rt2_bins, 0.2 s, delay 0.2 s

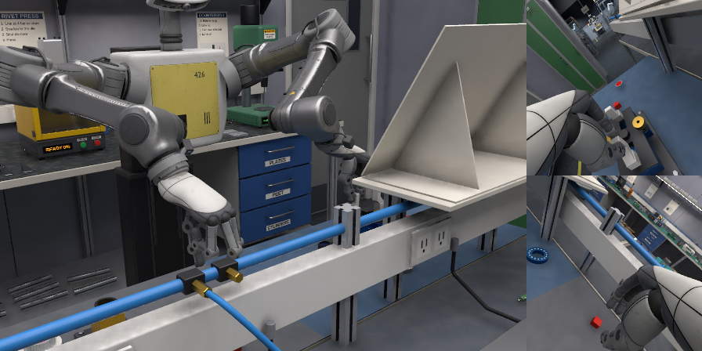R 793 -355 141, 0 0 -100, 95 32 0, 32, tips 15 26 134, 26 75 136, 7 75 136, -11 43 71. L 673 108 121, -1 6 -100, 6 -100 -6, 0, tips 17 -40 133, 18 -59 135, 7 -49 68, -12 -46 60. Camera 1452 -762 501, -76 59 -27, 62 79 -2

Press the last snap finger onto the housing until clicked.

0 128 128 128 128 128 128 174 128 128 128 128 128 128 128 128 128 128 128 128 128 128 128 128 128 128 255 128 128 128 128 128 128 128 128 128 128 128 128
